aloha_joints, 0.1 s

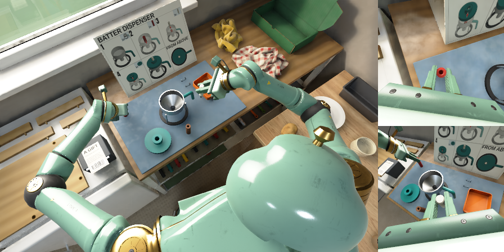R joints 59 35 -49 113 -143 81 -16, 523 -56 206, 43 60 -68, 81 -58 0, 17. L joints 81 51 -90 88 -130 58 14, 611 288 75, 49 -13 -86, -26 -96 0, 21. Torso joints 351. Base. Camera 106 109 877, 38 -10 -92, -30 -95 -2
[1.409, 0.890, -1.576, 1.535, -2.269, 1.012, 0.249, 0.19, 1.030, 0.604, -0.859, 1.970, -2.489, 1.419, -0.281, 0.15, 0.351, 0.000, 0.000, 0.000]

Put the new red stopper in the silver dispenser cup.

[1.422, 0.895, -1.574, 1.545, -2.266, 1.027, 0.244, 0.00, 1.031, 0.605, -0.859, 1.972, -2.489, 1.420, -0.281, 0.00, 0.351, 0.000, 0.000, 0.000]
